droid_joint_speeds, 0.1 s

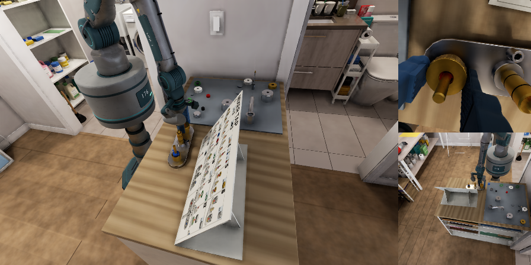R joints 27 44 121 1 15 157, 427 -204 44, -1 1 -100, -8 -100 -1, 44. Torso joints 305. Base. Camera 694 -761 615, -23 68 -70, 97 24 -8

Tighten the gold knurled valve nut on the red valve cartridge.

[-0.03, -0.02, 0.02, -0.16, -0.01, 0.24, 0.62, 0.000, 0.000, 0.000, 0.00]
